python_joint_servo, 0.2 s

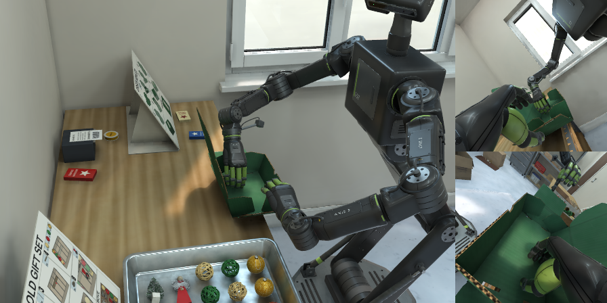R joints 50 31 -62 82 85 -65 -54, 473 -73 818, 0 0 -100, 1 100 0, 42, tips 15 18 125, 21 75 126, 4 75 125, -13 76 122, -28 78 110. L joints 68 66 -97 80 -3 69 62, 425 234 937, 4 -71 -70, -3 70 -71, 63, tips 15 -7 125, 21 -85 126, 4 -85 125, -13 -86 122, -27 -88 109. Torso joints 443. Base. Camera 806 1357 1791, -17 -85 -51, -98 19 2
right.servo_j([0.867, 0.537, -1.079, 1.435, 1.483, -1.134, -0.935])
right.gripper.move(0.042)
right.move_thumb(0.015, 0.018, 0.125)
right.move_index(0.021, 0.075, 0.126)
right.move_middle(0.004, 0.075, 0.125)
right.move_ring(-0.013, 0.076, 0.122)
right.move_little(-0.028, 0.078, 0.110)
left.servo_j([1.178, 1.144, -1.691, 1.403, -0.047, 1.205, 1.087])
left.gripper.move(0.063)
left.move_thumb(0.015, -0.007, 0.125)
left.move_index(0.021, -0.085, 0.126)
left.move_middle(0.004, -0.085, 0.125)
left.move_ring(-0.013, -0.086, 0.122)
left.move_little(-0.027, -0.088, 0.109)
torso.move(0.443)
base.move(0.000, 0.000, 0.000)

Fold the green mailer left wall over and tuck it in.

right.servo_j([0.851, 0.534, -1.085, 1.418, 1.480, -1.122, -0.953])
right.gripper.move(0.041)
right.move_thumb(0.015, 0.021, 0.125)
right.move_index(0.022, 0.077, 0.126)
right.move_ring(-0.013, 0.076, 0.121)
right.move_little(-0.028, 0.077, 0.110)
left.servo_j([1.156, 1.140, -1.691, 1.348, -0.048, 1.254, 1.066])
left.gripper.move(0.062)
left.move_thumb(0.015, -0.008, 0.125)
